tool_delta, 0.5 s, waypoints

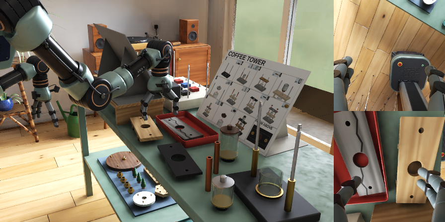R -27 454 1171, 0 100 0, -94 0 -34, 102, tips 0 -60 146, 12 59 147, -12 59 147. L -511 539 1322, 0 100 0, 77 0 -63, 126, tips 0 75 145, 12 -74 147, -12 -74 147. Base. Camera 525, 0 36 93, 100 0 0

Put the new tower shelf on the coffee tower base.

R490541503500500504492t500504500i500498500m500499500 L500500500 B500500500
